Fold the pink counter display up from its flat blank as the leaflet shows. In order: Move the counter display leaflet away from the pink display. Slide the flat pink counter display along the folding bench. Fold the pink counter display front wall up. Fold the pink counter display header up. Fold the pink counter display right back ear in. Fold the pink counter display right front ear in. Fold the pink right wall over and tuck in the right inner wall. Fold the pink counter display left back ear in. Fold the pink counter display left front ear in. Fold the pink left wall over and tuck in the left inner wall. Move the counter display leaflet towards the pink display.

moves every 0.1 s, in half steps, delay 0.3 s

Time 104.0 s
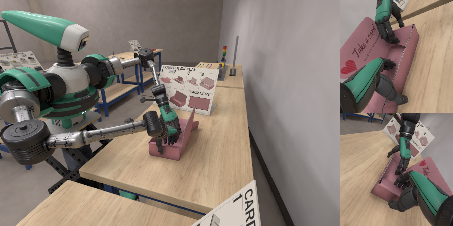C525 R494616403503600508532491594046t515517624i521578625m504579625r487578621l472580609e411567347 L496622446501600502450499587096t516508623i521394624m504393625r487393622l472397603e463542542

R503510493t500504500i500496500m500496500l500496500
R503508495496498501500i500496500r500499500
R503508495496496501500t500504500i500496500m500497500r500499500l500497500
Rt500503499i500495499m500497499l500497500
R503504495t500503499m500497499l500496500
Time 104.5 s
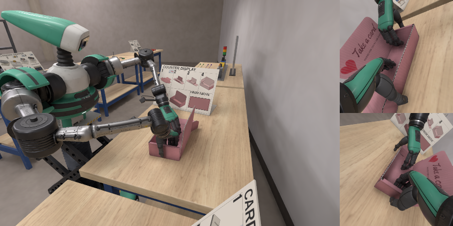C525 R494620402498600495529506596033t515525624i521573625m504574625r487572621l472572609e414565350 L496622446501600502450499587096t516508623i521394624m504393625r487393622l472397603e463542542

R503504495t500503500i500496500m500497500
Rt500502500i500497500
R503504497500498500500i500497500m500498500
Rt500503499i500495499m500497499l500498500
Rt500504499 Lm501505502
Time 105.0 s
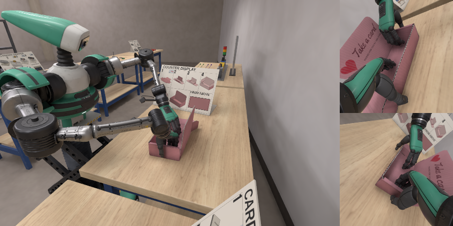C525 R494620401498600493527507596025t515529623i521569625m504570625r487571621l472567609e415565350 L496622446501600502450499587096t516508623i521394624m504393625r487393622l472397603e463542542

R503502497502500502500t500505499i500495499m500497500
R501502496506500499500t500505499i499495499r500499500
R501502494508500498500t501506499i499494499m500497500l500499500
R501502494510498498500t501507498i499492498m500496499
R503502493510498498500t501508498i500491498m500495499r500499500l501498500 Lm500505503
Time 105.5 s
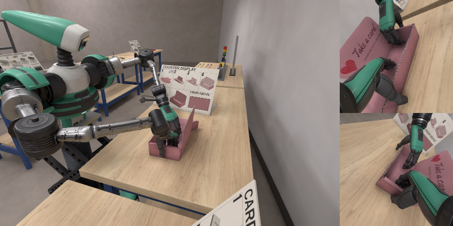C525 R494621401498600494526507596020t515532623i521567625m504567624r487571621l472565609e415565351 L496622446500600502450499587096t516508623i521394624m504393625r487393622l472397603e463542542

R503502493510498498500t501509498i500490498
R501502494t501509497m500495498r500499500
Rt501511497i500489497m501494498r500499500l500499500
Rt501511497i500488497m501493498r500498500l500498500
Rt501512496
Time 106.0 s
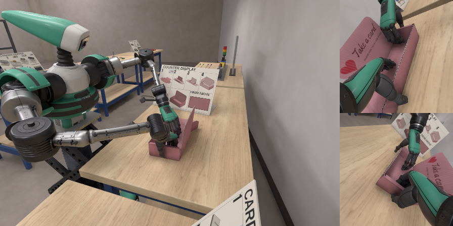C525 R493621400501600503525497597016t516535623i521566625m504566625r487570621l473563609e412568349 L496622446500600502450499587096t516508623i521394624m504393625r487393622l472397603e463542542

Rt501513496i499488497m500494498r500498500
Rt502514495i499489496m500494498r500498500l500498500
Rt502515494i499489496
R504500501t502516494i500489497m500495499r500498500l500498500
Rt502517493i500490497m500496499r500498500 Lm501504502
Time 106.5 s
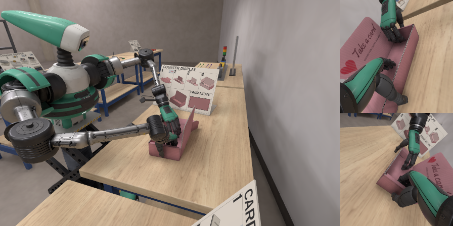C525 R493621400501600503525497597008t515538622i521561625m504562624r487568621l473561609e412568349 L496622446501600502450499587096t516508623i521394624m504394625r487393622l472397603e463542542

Rt502518492i500489496r500498500l500499500
Rt503520491i499488495m500494498r500497499l500498500
Rt503521491i499487495
Rt503522490i499486495r500498500
Rt503524489m500494497
Rt503525488i499485494m500493497r500498500l500499500
Rt503526488i499484494r500497499 Lm501504503
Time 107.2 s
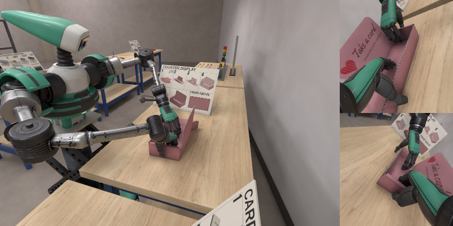C525 R493621399501600503525497597004t516539622i521558625m504558624r488562621l472558609e412568349 L496622446501600502450499587096t516508623i521394624m504394625r487393622l472397603e463542542

Rt504527487i498483493m501492497l500498500 L497526505
Rt503524489i498485494m501493497l501498499 L493504506
Rt502519492i499488495m501494498r500500501 L487472507m502504502
Rt502516494i500490496m500495498 L483436506t499503501e487468507
Rt502514495i500491497m500496498l500499500 L480406502t500499502i500505502m500505499r500505500l500502501e482460512
Rt501512496r500499500l500501500 L477416497t500503500i500501501m499498498r500501500l500499499e487468505
Rt501511496i500492497 L479440488t500499500i500502501m499499498r500502500l500500501e494478499
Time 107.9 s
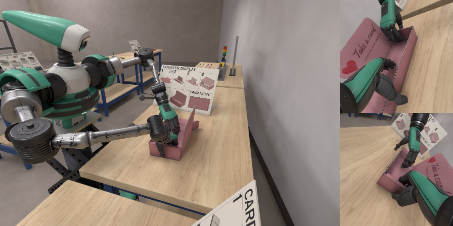C525 R494621400500600503525497597004t516539623i521558625m504558625r488560621l473557609e412568349 L494615447498600505450494587096t515508623i521394624m505397627r487393622l472397603e462539544

Rm500497499l500499500 L486466483498498498500t500501500m499498499l500498499e497484497
Ri499492497l500499500 L488482484493496495500t500497501i500503501r500502500l500501500
Rt501510497i499493498 L489490486490496494500t500495501i500501500r500503500
L491492486490494494500t500490502i500503501m500501500r500505500l500503502
L490496484491494496500t500497500i500502500m500504500r500503500l500498500
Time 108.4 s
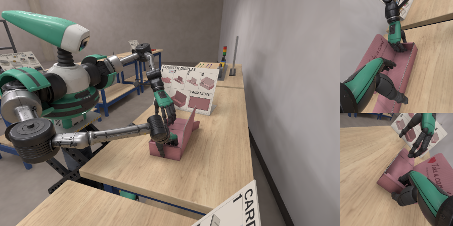C525 R494621400501600503525497597004t516539623i522559625m504558624r488559621l472557609e412568349 L489602444498600504449495586096t515510624i521397625m504397625r487396622l472398603e460534545

Rt501509497 L489498480491494496500t500498500i500505500m500505500r500504500l500502502
L487500478490496494500t500500499i500502500m500505500r500504500l500502501
L487502478490496494500t500497500i500499499m500505500r500505500l500504502
L487504478492494493500i500502498m500505500r500504500l500501501
L489502478492494493500t500499500i500496499m500500499r500501500l500502501e508500488
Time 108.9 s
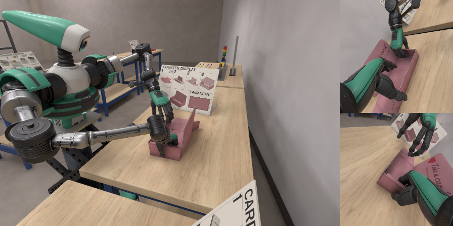C525 R494621400501600503525497597005t516539623i521559625m504558625r488559621l472557609e412567349 L487600440503600496445505583084t515503625i521405627m504401625r487402622l472401605e460534545

L489502478490494494500t500495501i500495499m500501500l500502501e507500486
L489502476490494494500t500498500i500496499m500504500r500504500l500503501
L488504474491494496500t500498499i500506499m500506500r500505500l500504502
L487504470493494495500m500505500r500505500
L486508452495486495500t499498499m500503500l500503501
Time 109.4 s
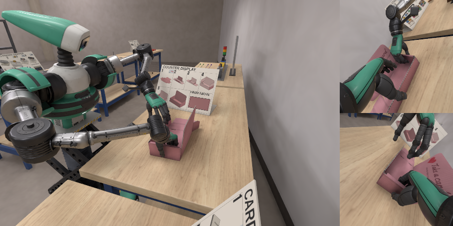C525 R494620400501600503525497597005t516539623i521559625m504558625r488559621l472557609e412567349 L483600433510599488441516579080t516498625i521401626m504405625r488406622l472404607e461534542

L481512430493478495500i500495499m500501500
R500502498502500500500 L482514424493478495500t500492500i500498500m500503500e531506407
L484512436495482495500t500498500i500504500m500501500
R500502500 L490506461497490497500i500504500
L497504486500496498500i500503499
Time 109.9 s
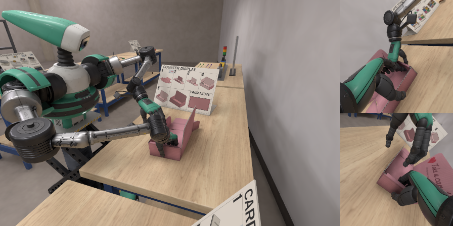C525 R494621400501600503525497597005t516539623i521559625m504558625r488559621l472557609e412567349 L479603420516597483433523570072t515496624i521406626m504411625r488411622l472410609e467537530

L502502500i500502499l500501500
Li500502500m500496500
Lm500495500l500501501
L504514499500502502500l501501501
L506530499500504502500m500494500
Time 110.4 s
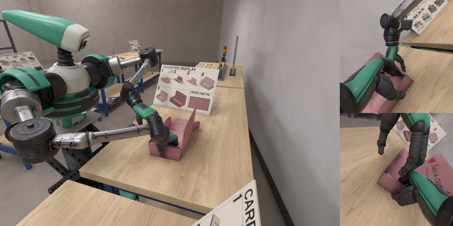C525 R494621399500600504525496597005t516539623i521559625m504558625r488559621l472557609e412568349 L478604413520597483428526565065t515494624i521411625m504415625r488411622l472411609e470538517

L507534503m500494501l500499500
L505530505502502500500m500494501
L505526505502502502500
L503522505m499497500r500497500
Rt500509497 L504524507i501501500
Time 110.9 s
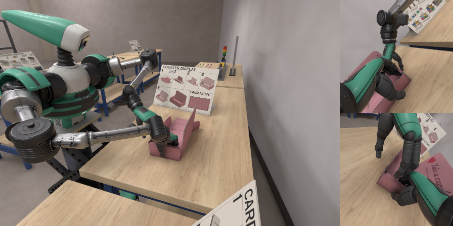C525 R494621399500600504526496597005t516539623i521559625m504558625r488559621l472557609e412568349 L477608413520596482430527566067t515494624i520412625m505411625r487413622l473411609e471540517

L504530507m499499499e502506498
L504534507i501504501m498500500e501504496
L502540508i501505501m498501500
L504544509i501508501m499502500
L504548509i500510501r500501500
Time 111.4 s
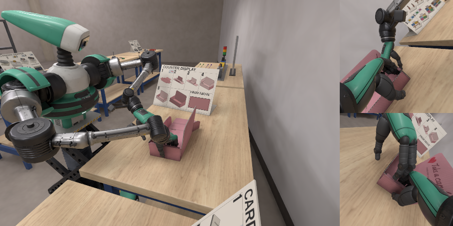C525 R493621399500600503525497597005t515539623i521559625m504558625r488559621l472557609e412568349 L477611413522595480431530566071t515494624i521408624m505409625r487411622l473410609e471543518

L506546507i500514502m501502500
L508544507i500516502
Li499518502
Li499521503
Rt503511497i500494498 Li499522503
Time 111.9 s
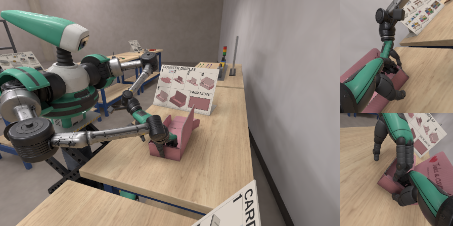C525 R493621399501600503525497597005t514538623i521558625m504558625r488559621l472557609e412568349 L476612414523594477432533565073t515494624i522401623m504411625r487411622l473410609e472545518

Li499524502
Rt503509497i500495498m500498499 Li499527502
Rt501504499i500498500m500499500 Li499528501
Rt500500499i499500500m500499500 Li499530501
Rt500499500i500501500m500501500r500501500l500501500 Li499530500
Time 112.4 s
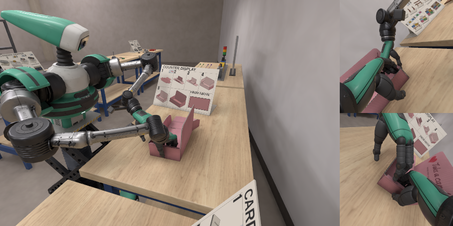C525 R493621400501600503525497597005t514538624i521558625m504558625r488559621l473557609e412568349 L476612414524594476432534565072t515494624i522403624m504411625r487411622l473410609e472545519

Rt500499500i500502500m500502500r500502500l500502500 Li499531499
Rr500501500 Li499532499
Ri500501500m500501500 Li499533499
Rl500501500 Li499534498
Rt502499501i500498500m500499501r500500501l500502500 L504544507i499535498
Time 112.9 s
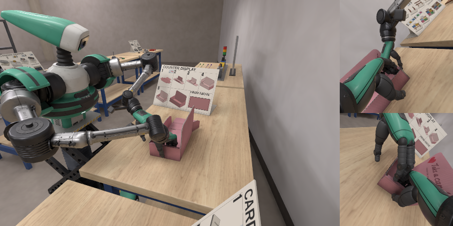C525 R493620400501600503525497597009t513535624i521560626m504559625r488560621l473558609e412568349 L477612414524594476432534565070t515494624i521405625m504412625r487411622l473410609e472545519

Rt502502500i500497499m500499500r500494501l500498500 L505524505i500535497
Rt502508498i500495498m500498499 L506494501i500535497
Rt502514495i500492497m500497498l500497500 L511466502e492454502
Rr500497499l500498500 L514442509512502510500i499526496
Rr500496498 L531438532515502511500i500493502
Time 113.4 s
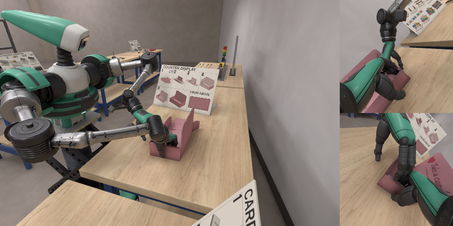C525 R493621400501600504525496597009t515535624i521559625m504559625r487558622l472558609e412568349 L477611413523595478431532565067t515494624i521410625m504413626r487412622l473410609e472544519

R496502501 L550456563518504517500i500480503m499495499
R493500485i499493498 L560476577519506520500i501478503m500497500
R487500466t500511497r501498499 L564482578519506520500i501483500m500499500e475482555
R482500455 L561486565518508517500i500490500m500501500e482490539
R481500451 L554492550515508513500m500501500e489500527
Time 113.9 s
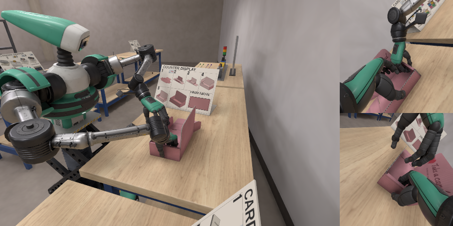C525 R493621399501600504525496597005t516538623i521558625m504558624r487555622l472556609e411568348 L487599425509599491430513570062t515494624i520422625m504411625r487412622l472410609e466534530

R481498451t500511496i500491497m500497499 L547496537510510510500i500498500e495502513
R480500453 L546500531508512507500
R482500457 L545500527507512503500
R483500461 L544504525507512503500
R488496472 L548504522507514505500
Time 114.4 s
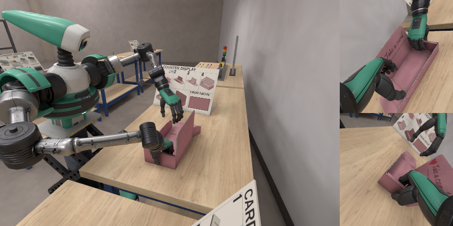C525 R488620386501600504525496597005t516538624i521558625m504557624r488555622l472556609e404567343 L501597438498600503436496576067t515494624i521412625m504412625r487412622l472410609e463533537

R496496489t499509497i500493498m501499500r500499500 L548504522507514505500
R500494500t500504499i500497499m500499500 L548506522507512505500
R500494502t500499500i500501500m499500500r500501500 L548506522507512503500
R500488500t500499500m499501500l500501500 L549504520507512503500
R500480500t500501500i500499500m500500499r500500499l500501500 L549504520507512505500
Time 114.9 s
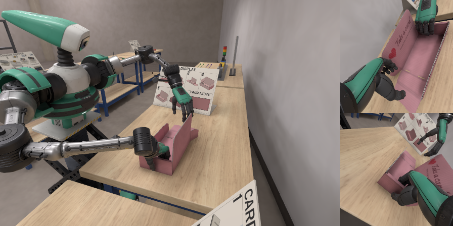C525 R485620380501600504525496597005t516538624i521558625m504558625r488556622l472556609e401567341 L514598445494599510446489583067t515494624i521412625m504412625r487412622l472410609e465537536

R498470500t500501500i500500499m501501500r500501500e502482498 L549504520507514505500
R498464500t500500499i500501500l500502500 L547504520507514503500
R500458502t500492499i500507499m500507500r500509500l499509500 L543504519505512503500
R501460504t499495500i500503500m500502500r500504500l500506500 L536504517505510503500
R503466512498502500500t499491500i500506500m500507500r500508500l500508500 L523504511
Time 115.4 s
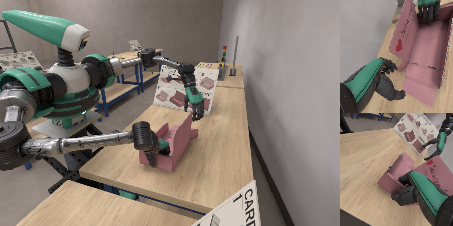C525 R485613380501600504525496597008t516536624i521560625m504559625r488557622l472557609e401564340 L528599451492598517457481588067t515494624i521412625m504412625r487412622l472410609e469541529

R504474520498504502500t500496501i500503501m500504501l501506500 L509502504
R507480533498506500500t500492500i500508500m500509500r500510500l500510500
R509490543498508500500t500498500i500501500m500502500r500503500l500504500 L500498500
R510498547498510500500t500494500i500505500m500506500r500506500l500507500
R510504545496510501500t500498500i500501500m500502500r500502500l500502500e514492507
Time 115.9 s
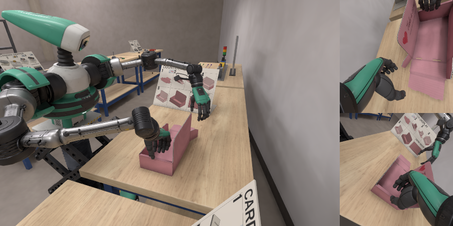C525 R486605383500600503527497596024t515527624i521567625m504566625r488566622l473568609e402562341 L533599453491598519461479590067t515494624i521412625m504412625r487412622l472410609e470543525

R508512537498508500500t500493500i500507500m500507500r500507500l500507500 Le500492498
R506520527498506500500t500499500i500501500m500501500r500501500l500501500
R504532518t500494500i500506500m500506500r500506500l500506500
R502544510t500498500i500501500m500501500r500501500l500501500
R501548504t500493500i500507500m500507500r500507500l500506500
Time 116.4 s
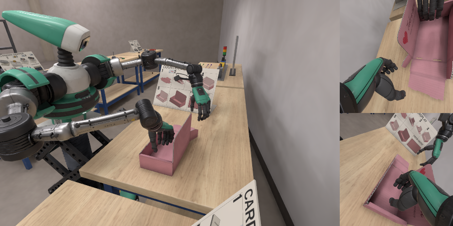C525 R489607394500600500535500594038t515520624i521574625m504574625r487574622l472576609e405560343 L533599453492598519461479590067t515494624i521412625m504412625r487412622l472410609e470542525

R500546500t500493500i500507500m500507500r500507500l501505500
R500530500
R498512500l500503500
hold
hold
